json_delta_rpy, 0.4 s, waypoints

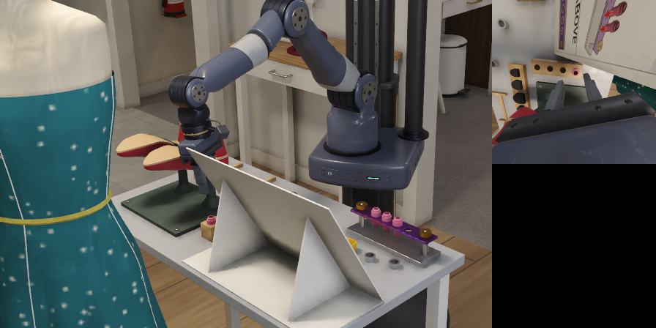R 597 -204 938, 1 14 -99, 99 -10 -1, 38. Camera 2017 480 1663, -85 -35 -40, -36 93 -6

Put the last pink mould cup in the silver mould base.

{"arm": {"position": {"x": 0.7, "y": -0.2, "z": -83.9}, "rotation": {"roll": -0.2, "pitch": -0.2, "yaw": -0.1}}}
